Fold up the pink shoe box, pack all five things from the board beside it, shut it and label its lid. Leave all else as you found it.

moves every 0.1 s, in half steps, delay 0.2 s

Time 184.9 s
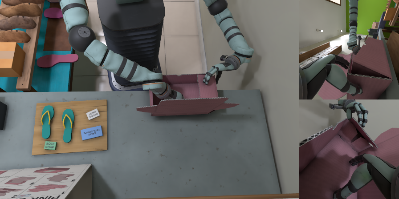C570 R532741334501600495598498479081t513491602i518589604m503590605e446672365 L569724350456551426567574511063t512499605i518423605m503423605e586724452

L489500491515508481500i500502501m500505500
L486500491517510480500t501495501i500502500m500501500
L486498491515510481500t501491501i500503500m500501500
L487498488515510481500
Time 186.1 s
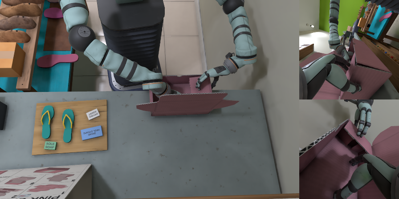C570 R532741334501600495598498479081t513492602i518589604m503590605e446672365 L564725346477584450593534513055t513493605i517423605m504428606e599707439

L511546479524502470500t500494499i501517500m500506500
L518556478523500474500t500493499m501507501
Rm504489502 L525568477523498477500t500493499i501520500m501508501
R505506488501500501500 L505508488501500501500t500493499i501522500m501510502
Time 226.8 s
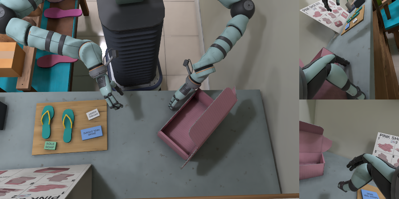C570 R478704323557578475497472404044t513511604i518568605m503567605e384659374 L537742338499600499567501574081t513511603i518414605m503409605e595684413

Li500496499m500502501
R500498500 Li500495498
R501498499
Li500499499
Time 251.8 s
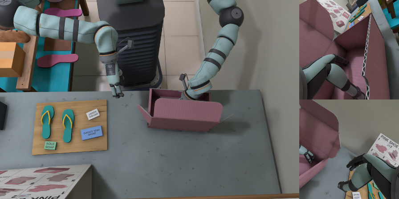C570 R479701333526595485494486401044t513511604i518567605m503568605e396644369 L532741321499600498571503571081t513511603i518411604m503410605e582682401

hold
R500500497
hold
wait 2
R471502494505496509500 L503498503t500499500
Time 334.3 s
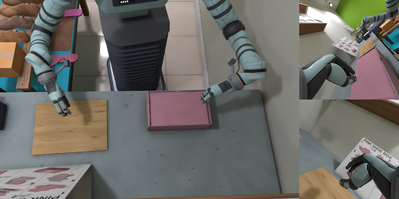C570 R426711316532584455522448418031t513518604i518561605m503561605e383724412 L557706326462590480579543543001t513471604i518457605m503458605e595708407

R399504534494510505500
R400504533493510504500 Lt500495500
R400504533493512504500e495486555 Lt500495498i500503499m500502499
R400502535494512505500e500488548 Lt501486494i499510496m501505498
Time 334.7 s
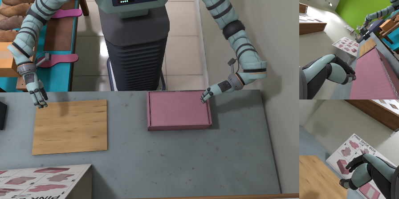C570 R403711323526582449518444419031t513518604i518561605m503561605e377720428 L557706326462590480579543543000t513467605i518458605m503458605e595708407

R402502537494510505500e500486543 Lt503476488i498517492m501508495
R402500534493510504500 Lt504473486i498520490m501509495
R403500533493512504500 Lm500508495
R405500534493512504500
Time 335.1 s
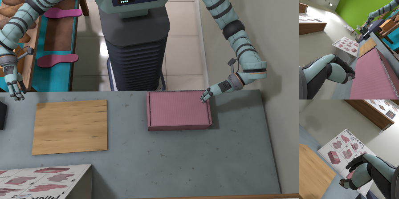C570 R378712330519580443513440421031t513518604i518561605m503561605e376715442 L557706326462590480579543543000t512463603i518459605m504460604e595708407

R405502534494510505500
R403502533494510505500e504504502
R402502531493512504500 Li498516491
R403502533493512504500
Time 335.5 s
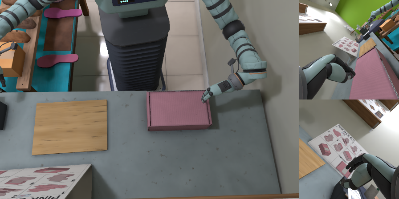C570 R356713337512577437509436423031t513518604i518561605m503561605e376714445 L557706326462590480579543543000t511461603i517461604m504460604e595708407

R419502529494510505500
R457500517
hold
hold
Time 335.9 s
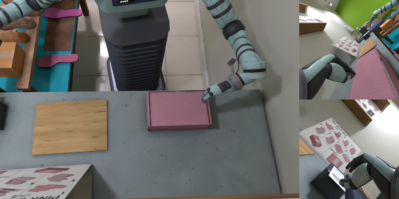C570 R337714343505574433505433426031t513518604i518561605m503561605e376715443 L556706326462590480579543543000t511460603i518461604m504460604e595708407

hold
hold
hold
L503496503
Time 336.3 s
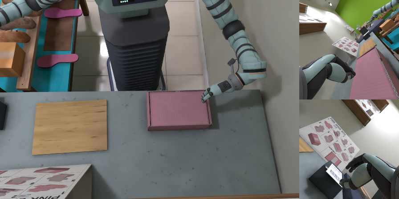C570 R337714343504574433505433426031t513518604i518561605m503561605e376715443 L557706326462590480579543543000t511460603i518461604m504460604e595708407

hold
hold
R501520499489502499500
R503542495480504499500
R506542486482504500500
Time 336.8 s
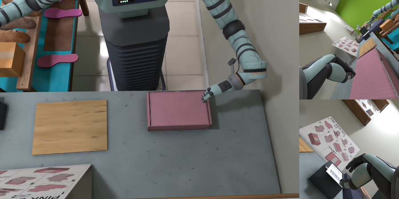C570 R337714343504573432505432427031t513518604i518561605m503561605e376715443 L557706326462590480579543543000t511460603i518461604m504460604e595708407

R507532481487502501500
R504518475493502498500
R503508473
R502502472
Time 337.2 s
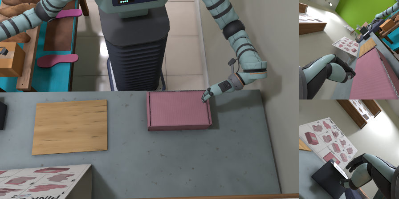C570 R338723339503565424503424435031t513518604i518561605m503561605e384724437 L557706326462590480579543543000t511460603i518461604m504460604e595708407

R503502473
R502500485
hold
hold
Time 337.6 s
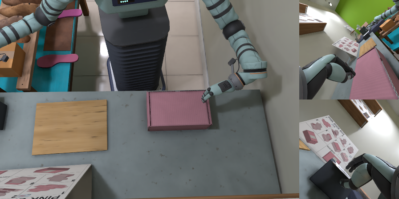C570 R338725332503564424502423436031t513518604i518561605m503561605e384725431 L557706326462590480579543543000t511460603i518461604m504460604e595708407

hold
R501496501
Rt500502500i500497500m500498500
Rt500504500i500495500m500496500
Ri500495500
Rt500504500i500495500m500496500
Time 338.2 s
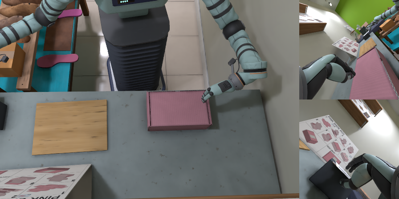C570 R338724332503564424502424436029t513519604i518560605m503560605e384725431 L557706326462590480579543543000t511460603i518461604m504460604e595708407

Rt500503500i500495500m500496500
Rt500503500i500494500m500496500
Rt500503500i500494500m500496500
Rt500504500i500494499m500496500
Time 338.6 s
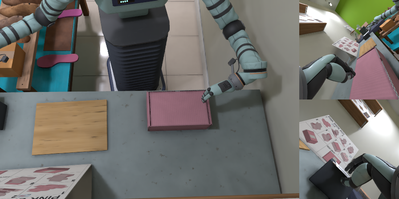C570 R338724332503564424502424436018t513523604i518553606m503555605e384725431 L557706326462590480579543543000t511460603i518461604m504460604e595708407

Ri500494499m500496500
Rt500504500i500495500m500496500
Rt500504500m500496500
Rt500504500i500501500m500496500
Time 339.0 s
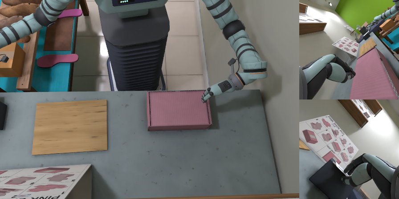C570 R338724332503564424502424436009t513527604i518546605m503550605e384725431 L557706326462590480579543543000t511460603i518461604m504460604e595708407

Rt500499500m500496500
Rm500496501
Rt500504499i500497499m500499500
Rt500510497i499494498m500499498
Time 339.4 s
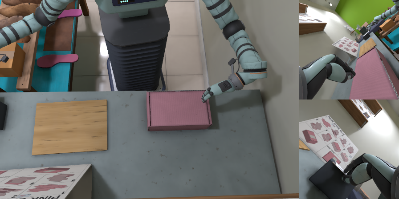C570 R338724332503564424502424436007t513528605i518547605m503547605e384725431 L557706326462590480579543543000t511460603i518461604m504460604e595708407

Rt500510498
R500496500
R500482503m500497499
R500466506t501506498i500494498
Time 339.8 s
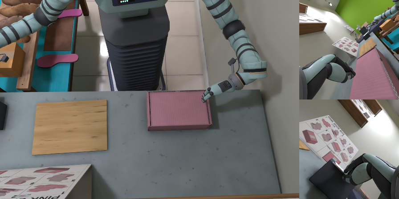C570 R338724332503564423502423436002t513531604i517545605m503546604e384725431 L557706326462590480579543543000t511460603i518461604m504460604e595708407

R500452508t501505498i500493498 L500496503
R501440513t501506498i500492498m501498500
R501430516t501507497m501498499
R502426514t501509497i499493497m500497499
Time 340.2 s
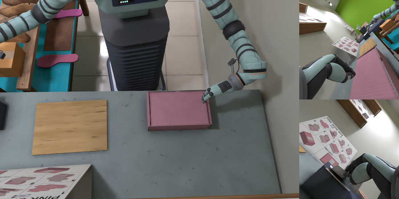C570 R338715334503565424502424435000t513534603i518542604m503545604e381722434 L557706326462590480579543543000t511460603i518461604m504460604e595708407

R502424511t501511496m500496498
R501428510i499492496
R501454507t502512495
Rt502513495i499491495m500496498
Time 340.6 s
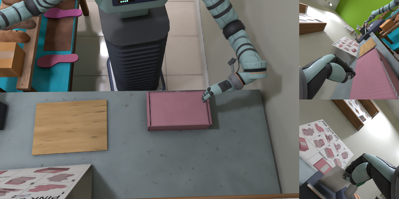C570 R338701336503565424502424435000t513534603i517542604m503544604e376716438 L557706326462590480579543543000t511460603i518461604m504460604e595708407

Rt502514495m500495498
Rt502515494i499490495
R510496502i500488495
R548496500
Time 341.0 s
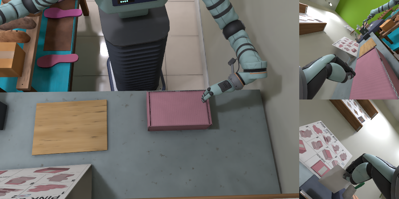C570 R338698336503565424502424436000t512534603i516542604m503543604e373714439 L557706326462590480579543543000t511460603i518461604m504460604e595708407

R590496495499500501500
R608492495e528518526
R611490495e527518519
R609490493499498499500e528522507
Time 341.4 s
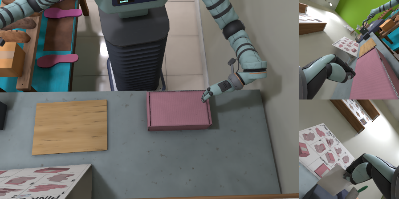C570 R354697335502564423502423436000t512534603i516542605m503543604e378716444 L557706326462590480579543543000t511460603i518461604m504460604e595708407

R604494490e533532492
R594496483e535538474
R584496474e535538458
R572496457500498500500e532538437
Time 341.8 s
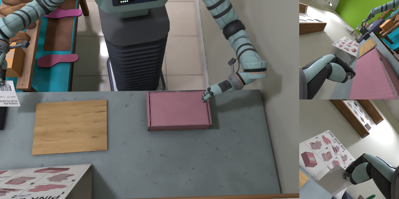C570 R374697333503564423502423436000t512534603i516542605m503543604e383721444 L557706326462590480579543543000t511460603i518461604m504460604e595708407

R566496441e532536415
R573496432500498500500i500488494m501495497e544536405
R589496431e561536403
R610494434e582534403
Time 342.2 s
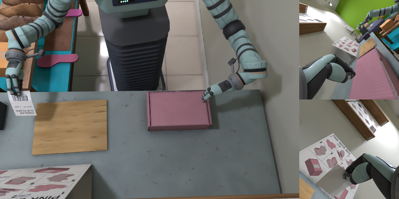C570 R390696322503564423503423436000t512534603i516542605m503543604e391730431 L557706326462590480579543543000t511460603i518461604m504460604e595708407

R628492439e599528409
R647492455e583514431
R662492471i498490495m500494497e555504451
R663492497e537500464
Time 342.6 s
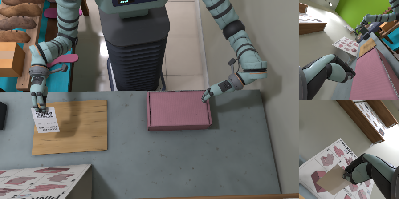C570 R416696308503564423503423436000t513534603i519541604m504543604e409737410 L557706326462590480579543543000t511460603i518461604m504460604e595708407

R656494519e530498471
R642496536e523496474
R628496547500496500500e519494473
R609494553e516494473
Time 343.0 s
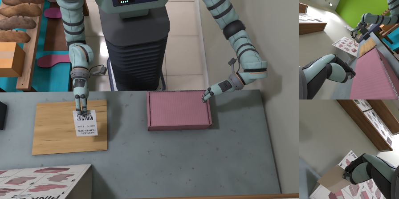C570 R452695308503564423503423437000t513534603i519541604m504543604e420737401 L557706326462590480579543543000t511460603i518461604m504460604e595708407

R590496556500498500500e516494473
R575496557e516494475
R565498549e520492474
R576498528e533486459
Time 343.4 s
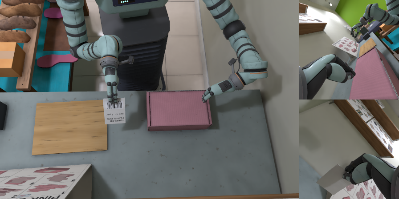C570 R477694321503563422503422437000t513534603i519541604m504543604e426736394 L557706326462590480579543543000t511460603i518461604m504460604e595708407

R592500504e558482457
R601498493e577482469
R605498492500498500500e582480481
R605498495e574472474
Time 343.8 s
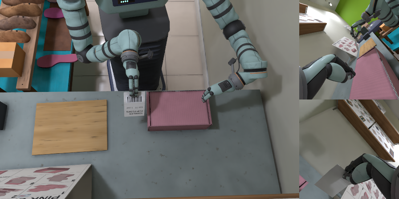C570 R496693324503563422503422437000t513534603i519541604m504543604e439732387 L557706326462590480579543543000t511460603i518461604m504460604e595708407

R602500497e560462460
R592506504e548460457
R580514512499498499500e541464468
R563520513e531472478
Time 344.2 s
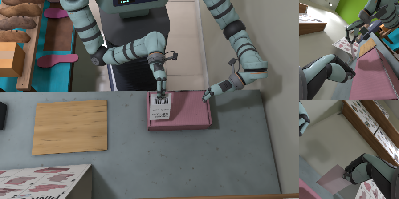C570 R519694324503562422504422438000t513534604i519541604m504543604e453724380 L557706326462590480579543543000t511460603i518461604m504460604e595708407

R546522513497498500500e519480483
R523528511494498500500e499490484
R505532509494498500500e487496485
R497530511493498498500e482498486
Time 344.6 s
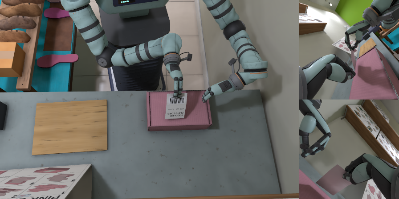C570 R530700327504559420503419441000t513534603i519541604m504543604e458720376 L557706326462590480579543543000t511460603i518461604m504460604e595708407

R495528518490500498500e485498489
R496528522489500499500e489504499
R499528523489500499500e491510508
R497528521489500499500e492510509
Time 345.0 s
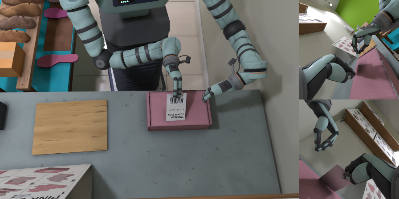C570 R530706329505554416503416446000t513534603i519541604m504543604e455720374 L557706326462590480579543543000t511460603i518461604m504460604e595708407

R496528520489500499500
R496530517489500499500
R496530514489500499500t503515494i498489494m500493496
R497516508
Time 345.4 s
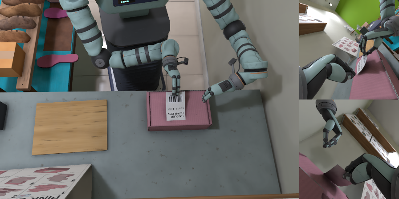C570 R530713334505545411503411455000t513534603i519541604m504543604e453723377 L557706326462590480579543543000t511460603i518461604m504460604e595708407

hold
R497498503500500500500i502487494m501496497
hold
hold
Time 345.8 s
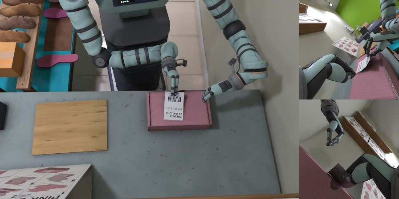C570 R530716334505543410503410458000t513534604i514542604m503541603e452724378 L557706326462590480579543543000t511460603i518461604m504460604e595708407

R497492500500496500500
R496490498500492500500
R494490500500492500500
R494492500500492500500
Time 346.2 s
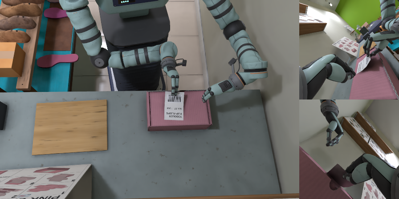C570 R530715334507542410503409458000t513534604i516541604m504542603e452724377 L557706326462590480579543543000t511460603i518461604m504460604e595708407

R496496498499492499500
R496500496499494499500
R496502496500494500500
R496502498500494500500
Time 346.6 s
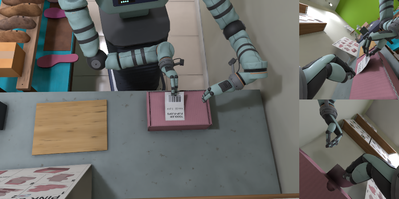C570 R529715333513542410506409458000t513534604i516541604m504542603e448723374 L557706326462590480579543543000t511460603i518461604m504460604e595708407

hold
R497498500
hold
Rt501515494
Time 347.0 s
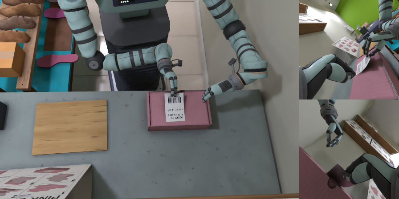C570 R529715333515542411507409458000t513534604i516541604m504542603e446722373 L557706326462590480579543543000t511460603i518461604m504460604e595708407

hold
hold
R496498501
hold
R496496501
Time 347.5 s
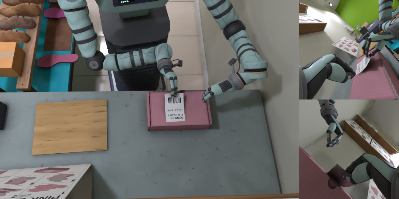C570 R529715333515542411507409458000t513534604i516541604m504542603e446722373 L557706326462590480579543543000t511460603i518461604m504460604e595708407

hold
hold
L461510481
L425522457
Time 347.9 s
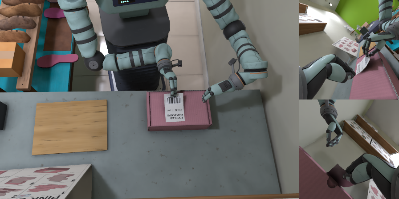C570 R529715333515542411507409458000t513534604i516541604m504542603e446722373 L557706326462590480579543543000t511460603i518461604m504460604e595708407

L411526451e436516452
L409526452499500499500
L422526460
L439526471
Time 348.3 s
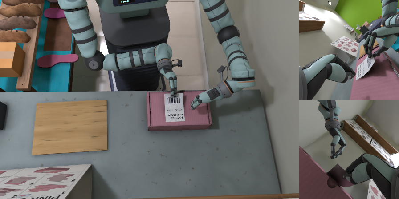C570 R529715333515542411507409458000t513534604i516541604m504542603e446722373 L545711318462590481580543543000t511460603i518461604m504460604e587710400

L465524485
L486522496
L496520501
L499520501
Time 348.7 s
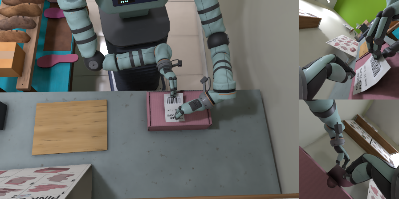C570 R529715333515542411507409458000t513534604i516541604m504542603e446722373 L532717311462591481580542543000t511460603i518461604m504460604e578712395

hold
L499502501
hold
hold
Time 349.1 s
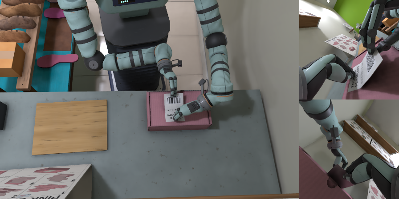C570 R529715333515542411507409458000t513533604i516541604m504542603e446722373 L532721311462590480580543543000t511460603i518461604m504460604e576714396

Rt501508497i500494497m500498499
Rt500499500i500499500m500499500
Ri500501500m500501500
Rt500498500i500502500m500502500
